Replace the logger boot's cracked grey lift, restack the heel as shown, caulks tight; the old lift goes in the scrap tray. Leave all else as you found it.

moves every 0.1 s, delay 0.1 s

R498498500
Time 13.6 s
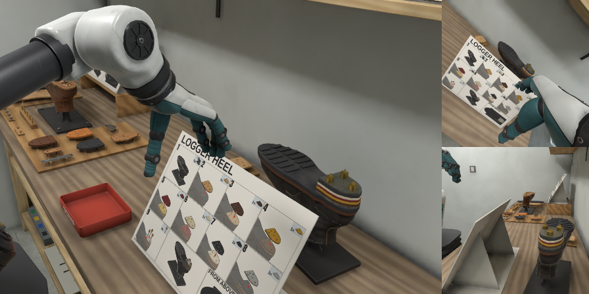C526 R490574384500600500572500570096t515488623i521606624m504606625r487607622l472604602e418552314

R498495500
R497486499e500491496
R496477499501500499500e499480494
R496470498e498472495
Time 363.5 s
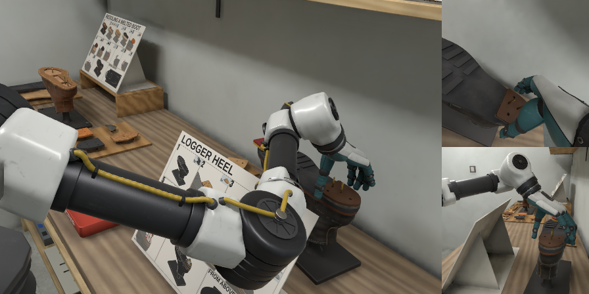C526 R571615432502600501587497548086t515495625i521595625m504596625r488607622l472604602e516582345

R499499500
hold
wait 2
Rt498502500i500494501m500494500
Rt498504500
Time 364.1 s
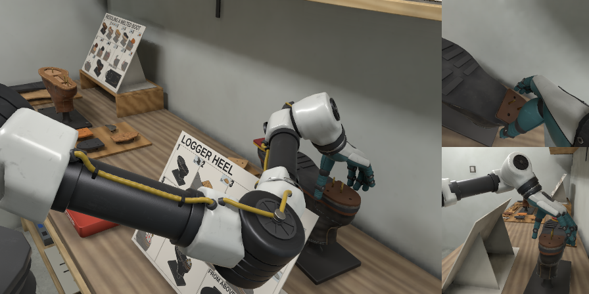C526 R571615432501600501587498548086t515495625i521595625m504596625r488607622l472604602e516582346

Rt499504500i500494501m500494500
Rt500505500i500494500m500495500
Rt501507500m500495500
Rt501507500i500496500m500495500
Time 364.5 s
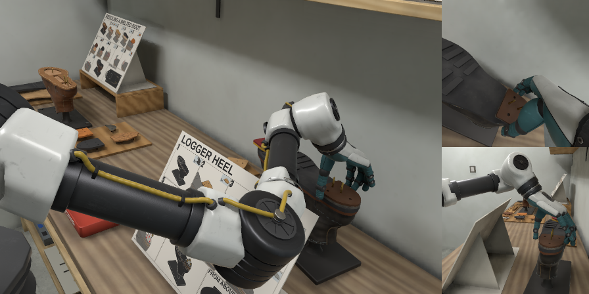C526 R571615432501600501587498548074t513499625i521588626m504589625r488607622l472604602e516582346

Rt501507500i500494500m500495500
Rt500507500
Rt500510500
Rt500512500
hold
Rt499511500m500495499
hold
R499497499
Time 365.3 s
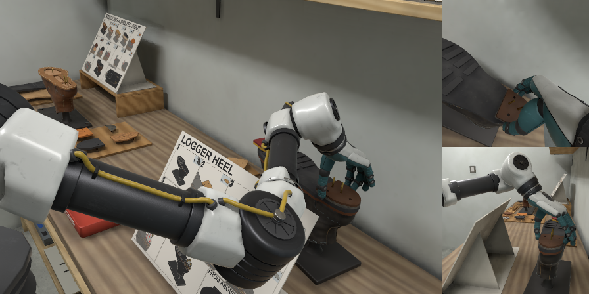C526 R571615432501600501587498548066t514506625i521586626m504587625r488607622l472604602e516582346

R499494499
R499491499
R499490499
R499491499
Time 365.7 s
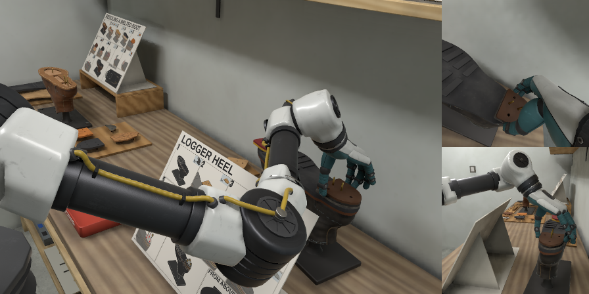C526 R571614432501600501588498548066t513506625i521586626m504587625r488607622l472604602e516581346

R499492499
R499493499
hold
hold
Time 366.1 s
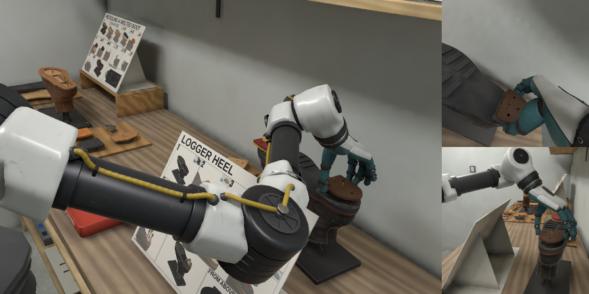C526 R571612432501600501588498548066t513506625i521586626m504587625r488607622l472604602e517580346

hold
R499495499
R499493499
R499490499
R499489499
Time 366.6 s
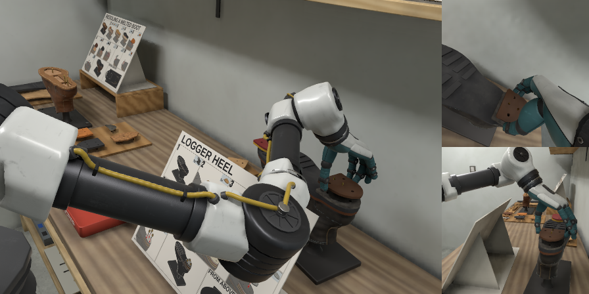C526 R571610432501600501588498548066t513506625i521586626m504587625r488607622l472604602e517579346

R499488499
R499488499
R498490500
R498493500
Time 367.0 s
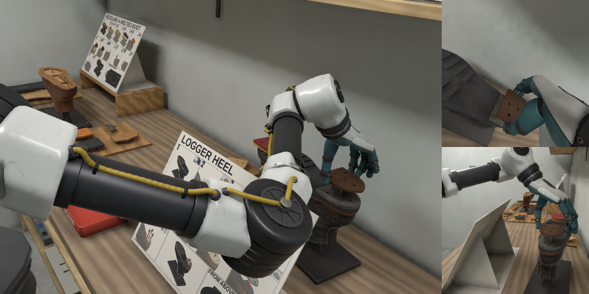C526 R571607432501600501588498548066t513506625i521586626m504587625r488607622l472604602e518578346

hold
R499497499
hold
hold
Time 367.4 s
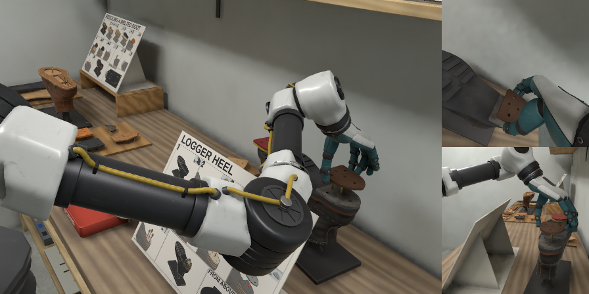C526 R571605432501600501587498548066t513506625i521586626m504587625r488607622l472604602e518577347

hold
R497498502
R494497506
R490496513
R487496519
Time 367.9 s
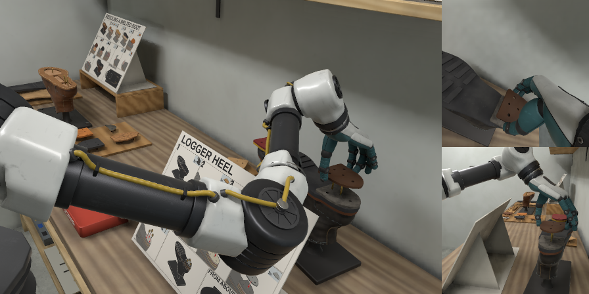C526 R570605434501600501588498548066t513506625i521586626m504587625r488607622l472604602e517579349

R484496526
R482496530
R480496534500501499500
R478497537
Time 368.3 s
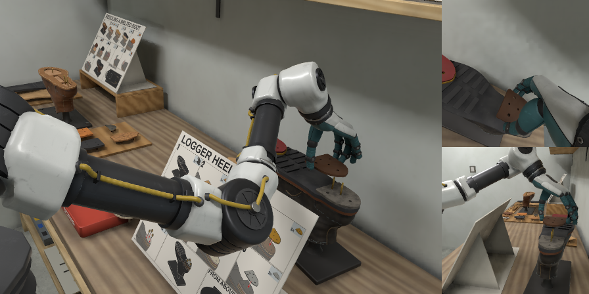C526 R564604445501600501588499548066t513506625i521586626m504587625r488607622l472604602e508587364

R476499539
R476501539500501499500
R477501541500502499500
R477499542
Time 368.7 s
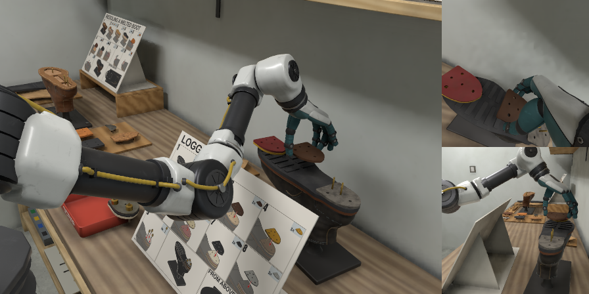C526 R555605461502600501588498547066t513506625i521586626m504587625r488607622l472604602e495589384

R476499541500501499500
R475500540500501499500
R477502536
R481503532501501499500
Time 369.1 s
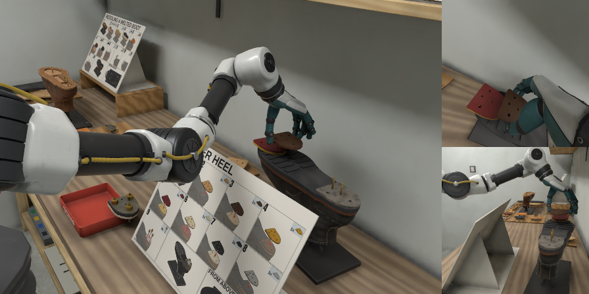C526 R546605479502600500589498545066t513506625i521586626m504587625r488607622l472604602e482581400

R487505522
R490507515
R494506508
R496503504
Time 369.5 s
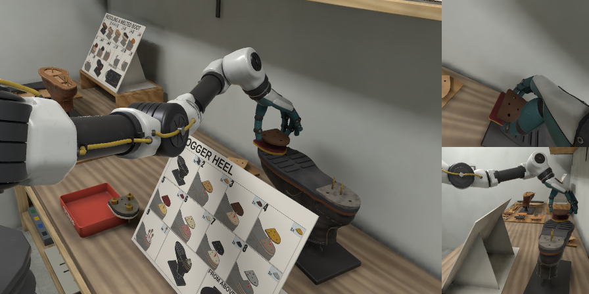C526 R541609488503600501589497545066t513506625i521586626m504587625r488607622l472604602e476573408

hold
hold
hold
hold
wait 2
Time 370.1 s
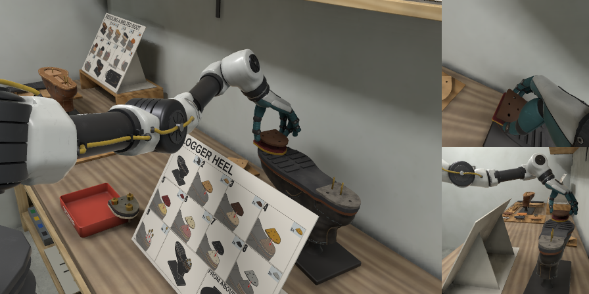C526 R540609489503600501589497545066t513506625i521586626m504587625r488607622l472604602e475571408

R498497497
hold
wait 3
R498499498
R498501498
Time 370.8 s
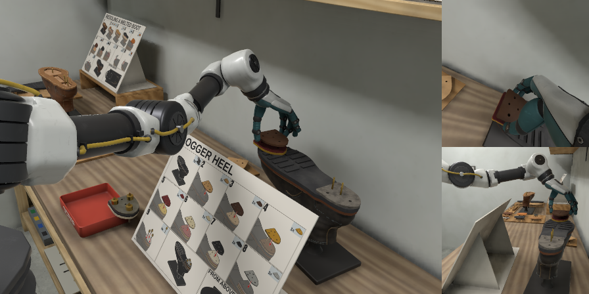C526 R540609489503600501589497545066t513506625i521586626m504587625r488607622l472604602e475572408

R498502498
R498503498
R498503498
R498502498
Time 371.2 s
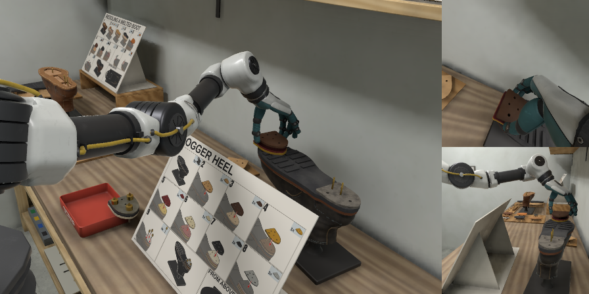C526 R540611489503600501589497545066t513506625i521586626m504587625r488607622l472604602e475573408

R498501498
hold
hold
hold
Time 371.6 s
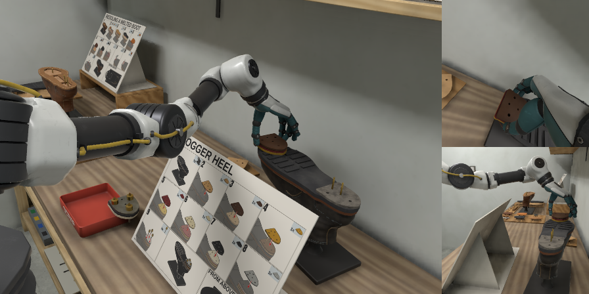C526 R540612488503600501589497545066t513506625i521586626m504587625r488607622l472604602e475573408

Rt501508500i500496500m500496499
Rt500503500i500499500m500499500
Rt500499500i500501500m500501500
Rt500497500i500503500m500503500
Rt500495500i500505500m500505500
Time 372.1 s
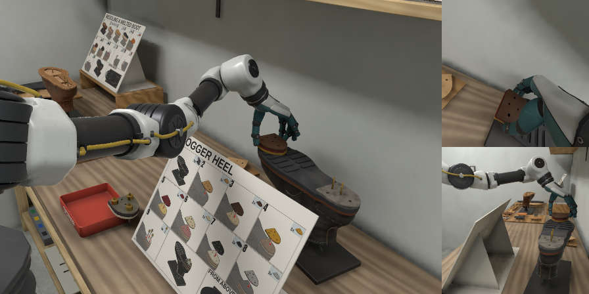C526 R540612488503600501589497545067t513505625i521587626m504588625r488607622l472604602e475573408

Rt501491500i500509500m500510500
Rt501494500m500508500
Rt502497500i500504499
R499494498i500501499r500497500l500498501
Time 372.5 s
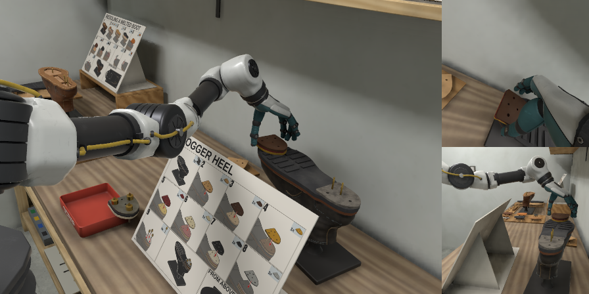C526 R540612488503600501589497545085t513496625i521596626m503597625r488607622l472604602e475573408

R499487498r500494500l500496502
R502481494r500493500l500495503
R506478485r500495500
R514482471
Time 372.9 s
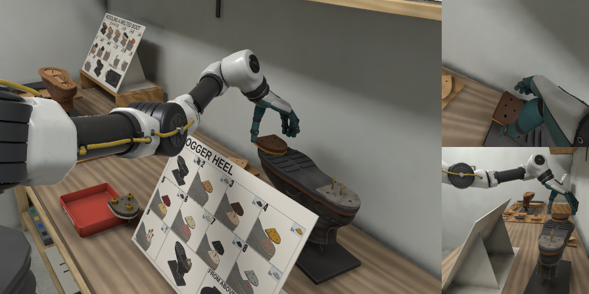C526 R541608488503600501589497545085t515497625i521597625m503598625r488601622l472601604e475573408

R522488458500499501500
R526493449
R527494446499498501500
R527495446
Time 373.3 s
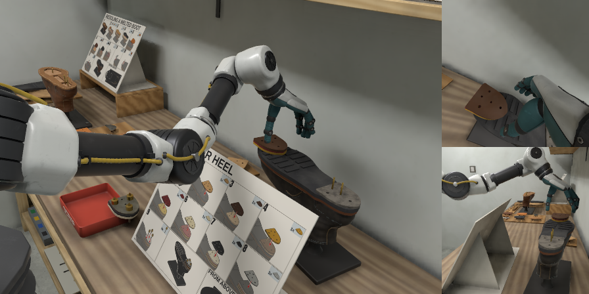C526 R549604473502600502589497545086t515497625i521597625m503598625r488598622l472599605e485583397

R526495448
R526495448500499501500
R527495446
R526497449500499501500
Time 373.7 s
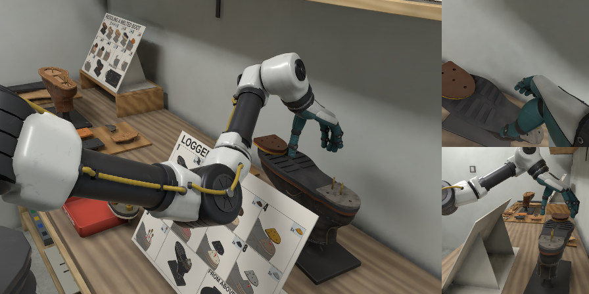C526 R560603452502600501588498547086t515497625i521597625m503598625r488598622l472599605e501589377

R521501456
R515505467
R509506479500499500500
R504504489
